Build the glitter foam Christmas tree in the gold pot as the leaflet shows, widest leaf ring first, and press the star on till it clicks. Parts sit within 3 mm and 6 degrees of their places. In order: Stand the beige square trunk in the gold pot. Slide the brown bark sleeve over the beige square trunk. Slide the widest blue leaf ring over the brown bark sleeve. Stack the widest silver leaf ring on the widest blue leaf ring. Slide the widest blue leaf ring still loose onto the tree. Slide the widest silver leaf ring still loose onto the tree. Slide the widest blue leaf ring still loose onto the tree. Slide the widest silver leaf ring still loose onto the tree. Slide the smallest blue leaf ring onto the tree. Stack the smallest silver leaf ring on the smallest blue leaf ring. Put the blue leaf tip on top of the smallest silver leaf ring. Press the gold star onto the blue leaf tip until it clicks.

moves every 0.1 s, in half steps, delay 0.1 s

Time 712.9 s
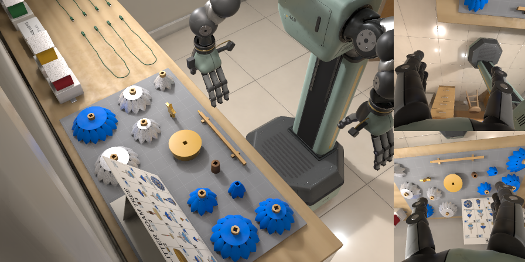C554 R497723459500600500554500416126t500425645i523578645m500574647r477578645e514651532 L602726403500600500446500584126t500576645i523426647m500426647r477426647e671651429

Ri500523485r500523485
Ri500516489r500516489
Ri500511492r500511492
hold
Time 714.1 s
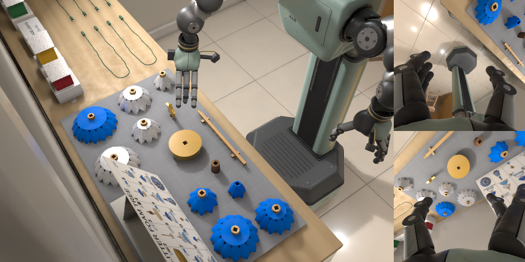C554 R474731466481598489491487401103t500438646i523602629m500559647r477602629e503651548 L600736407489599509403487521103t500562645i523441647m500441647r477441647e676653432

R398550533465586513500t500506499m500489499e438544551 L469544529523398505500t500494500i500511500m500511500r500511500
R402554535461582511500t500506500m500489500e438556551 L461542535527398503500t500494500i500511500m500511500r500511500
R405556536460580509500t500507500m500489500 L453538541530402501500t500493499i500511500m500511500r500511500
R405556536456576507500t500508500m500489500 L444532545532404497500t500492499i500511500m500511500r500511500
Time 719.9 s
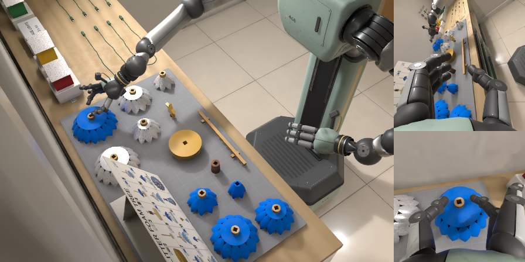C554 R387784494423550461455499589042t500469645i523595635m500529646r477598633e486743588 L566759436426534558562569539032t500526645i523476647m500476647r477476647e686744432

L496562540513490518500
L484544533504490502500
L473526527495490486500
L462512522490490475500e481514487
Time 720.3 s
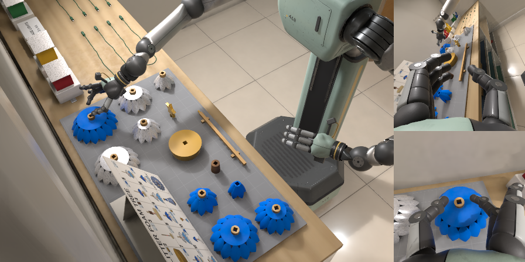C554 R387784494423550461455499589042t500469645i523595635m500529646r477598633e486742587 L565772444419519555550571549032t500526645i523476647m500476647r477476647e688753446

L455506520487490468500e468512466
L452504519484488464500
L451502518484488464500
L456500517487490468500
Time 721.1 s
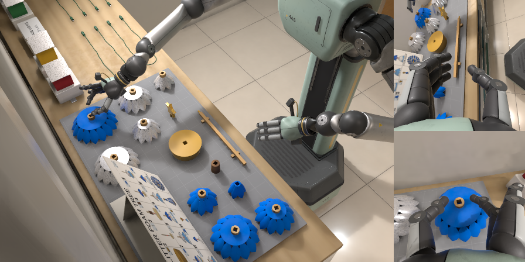C554 R387784494423550461455499589042t500469645i523595635m500529646r477598633e486742588 L546776452431563535571553545032t500526645i523476647m500476647r477476647e667749421

L472500512492494479500
L469500512489494478500
L466500512489494478500e370504470
L468498513489494478500e378472464
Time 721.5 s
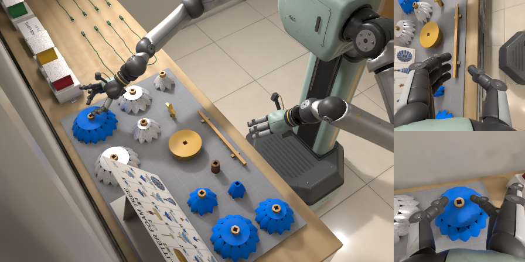C554 R387784494423550461455499589042t500469645i523595635m500529646r477598633e486742588 L540777455440576526577544546032t500526645i523476647m500476647r477476647e645748410

L469498512491494480500e393442460
L471500511492494481500e406424464
L474500511493494480500e406416471
L471502511491494477500e397408480
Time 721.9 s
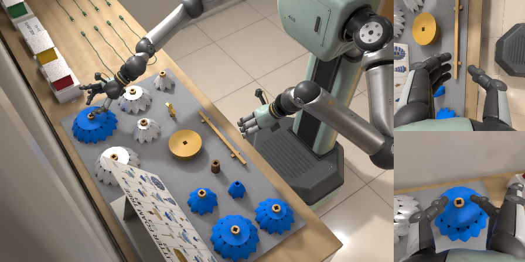C554 R387784494423550461455499589042t500469645i523595635m500529646r477598633e486742588 L533778457451586518581536547032t500526645i523476647m500476647r477476647e622738403

L469502512490494475500e392406493
L465504513487494475500e388408508
L460510516488492472500e378410528
L457516519486490470500e376418544
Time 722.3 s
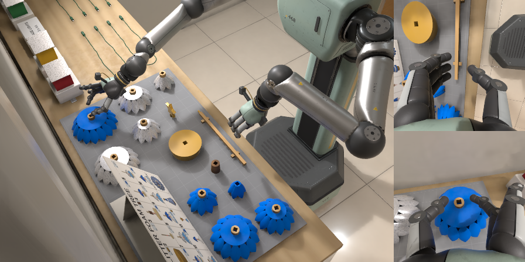C554 R387784494423550461455499589042t500469645i523595635m500529646r477598633e486742588 L525779459469595508584523549032t500526645i523476647m500476647r477476647e593713403

L456528517486490470500e381438557
L459536515489492474500e400460559
L469532512492496481500e427480549
L481518508495498489500e456490534
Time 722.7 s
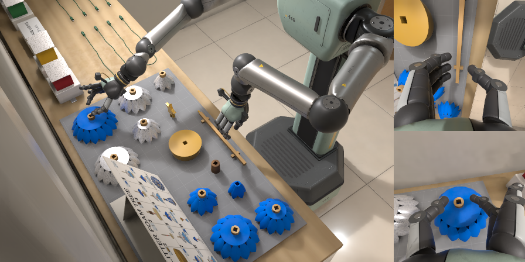C554 R387784494423550461455499589042t500469645i523595635m500529646r477598633e486742588 L516785462488599498584511553032t500526645i523476647m500476647r477476647e575704413

L493510505497498495500e476496517
hold
hold
hold
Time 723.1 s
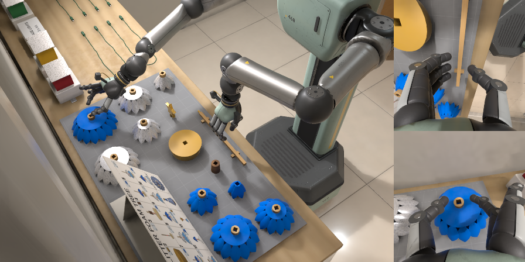C554 R387784494423550461455499589042t500469645i523595635m500529646r477598633e486742588 L513788464493600495584508554032t500526645i523476647m500476647r477476647e569702418

L503508498
L503522498e498500501
L502538499e493490505
L499550498e490490507
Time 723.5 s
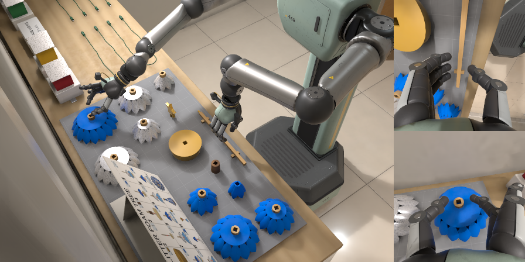C554 R387784494423550461455499589042t500469645i523595635m500529646r477598633e486742588 L514791463493600495584508554032t500526645i523476647m500476647r477476647e569702418

L499552498e490506507
L500546497t500499500i500502500m500502500r500502500
L503532498t500496500i500505500m500505500r500505500
L503518500
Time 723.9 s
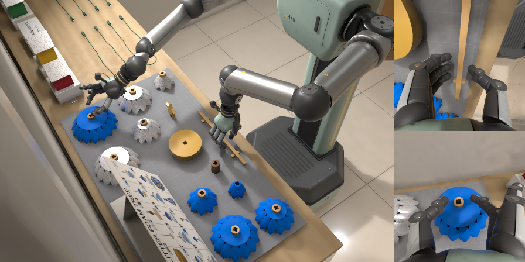C554 R387784494423550461455499589042t500469645i523595635m500529646r477598633e486742588 L513801463493600495584508554031t500526645i523476647m500476647r477476647e567703420

Lt500496500i500505500m500505500r500505500
L503500500t500496500i500505500m500505500r500505500
Lt500496500i500505500m500505500r500505500
Lt500496500i500505500m500505500r500505500
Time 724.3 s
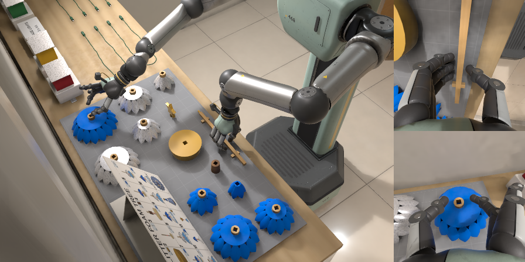C554 R387784494423550461455499589042t500469645i523595635m500529646r477598633e486742588 L513804463493600495584508554020t500521645i523483647m500483647r477483647e567705420

Lt500496500i500505500m500505500r500505500
Lt500496500i500505500m500505500r500505500
Lt500496500i500505500m500505500r500505500
L502496499t500496500i500505500m500505500r500505500
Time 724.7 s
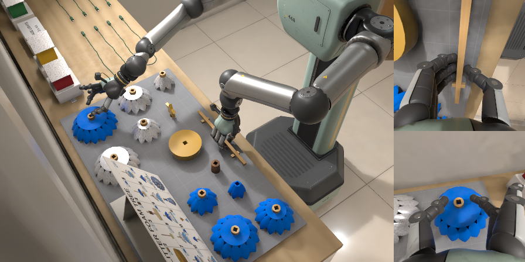C554 R387784494423550461455499589042t500469645i523595635m500529646r477598633e486742588 L513804463493600495584508554010t500517645i523489647m500489647r477489647e567705420

L503488500t500499500i500501500m500501500r500501500
L503478500t500491496i500504498m500504498r500504498
L500462500503500500500t500482492i500508496m500508496r500508496
L497450500505500504500t500477488i500512494m500512494r500511494
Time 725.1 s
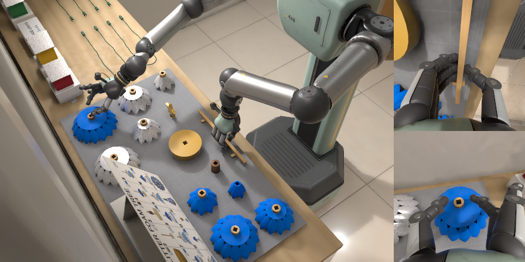C554 R387784494423550461455499589042t500469645i523595635m500529646r477598633e486742588 L513802463493600495584508554009t500516645i523490647m500490647r477490647e567704420

L490448497513500508500r500511495
L484452494519500513500t500478489i500512495m500512495r500512495
L480458492524500517500e549494465
L475462493528500519500
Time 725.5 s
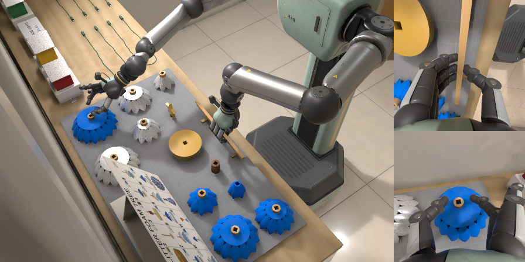C554 R387784494423550461455499589042t500469645i523595635m500529646r477598633e486742588 L510791463487599504583508555006t500515644i523491646m500491646r477491646e573700414

L473462493531500520500
L474464491532500521500
L475468493532500521500
L477468495532500521500
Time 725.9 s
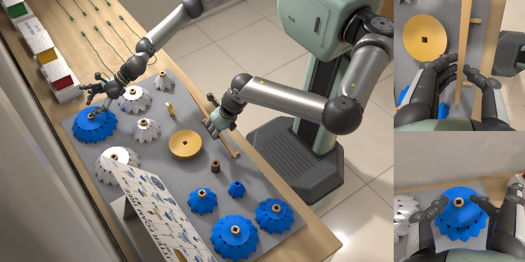C554 R387784494423550461455499589042t500469645i523595635m500529646r477598633e486743588 L503783461472592528582508557006t500514644i523491646m500491646r477491646e589703405

L474470494529500521500
L474472494529500521500
L472474495532500521500e532528490
L472478495531500520500
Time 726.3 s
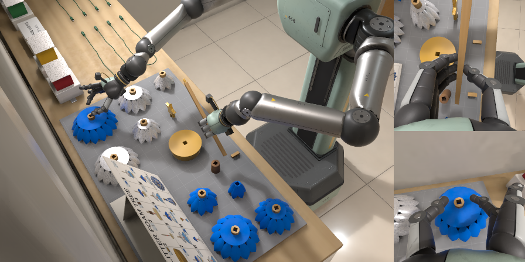C554 R387784494423550461455499589042t500469645i523595635m500529646r477598633e486742588 L497776461459578548581506558006t500514644i523491646m500491646r477491646e598709401

L472478495529500521500
L476480497531500522500
L475480496531498522500
L474482494531498520500
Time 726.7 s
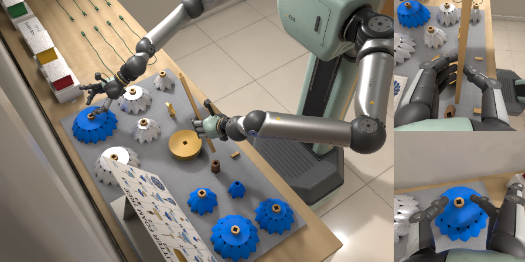C554 R387784494423550461455499589042t500469645i523595635m500529646r477598633e486742588 L490771460449558564580505559006t500514644i523491647m500491646r477491646e602717401

L472484495531500520500
L473484497531500522500
L475486496531500522500
L475486496529500521500
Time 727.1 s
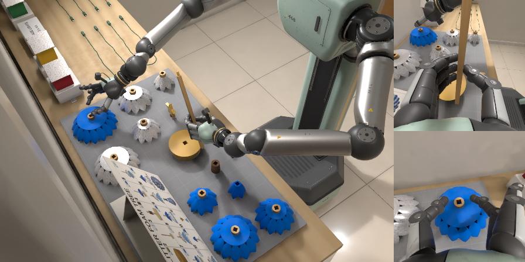C554 R387784494423550461455499589042t500469645i523595635m500529646r477598633e486742588 L485768459443536574580503560006t500514644i523491646m500491646r477491646e603724402

L474486499529498521500e484546519
L474488499529498521500
L480496497523500515500
L486504498518500512500
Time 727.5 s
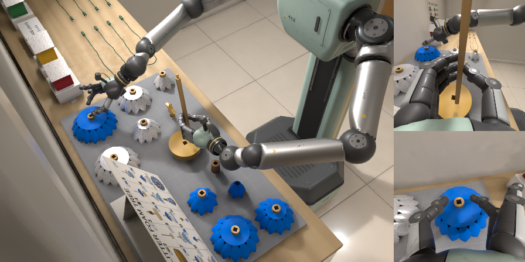C554 R387784494423550461455499589042t500469645i523595635m500529646r477598633e486742588 L478765458439508579579501561006t500514644i523491646m500491646r477491646e600736407

L493506500510500507500
L500508500
L502504499501498502500
hold
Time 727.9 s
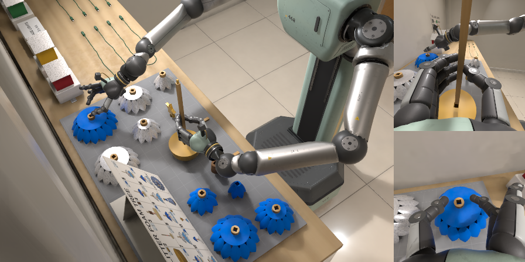C554 R387784494423550461455499589042t500469645i523595635m500529646r477598633e486742588 L476766458439501579579501561006t500514644i523491646m500491646r477491646e598739409

L501498502
hold
hold
hold
